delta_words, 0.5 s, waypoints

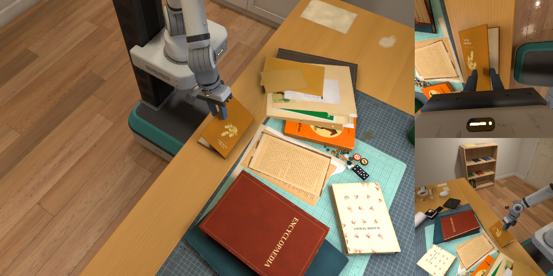R 40 858 580, 25 95 -18, -79 30 54, 29. Camera 937, 0 87 49, 100 0 0

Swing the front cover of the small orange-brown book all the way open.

R right 62 up 39 near 43 tipaway 8 tipleft 11 close 16
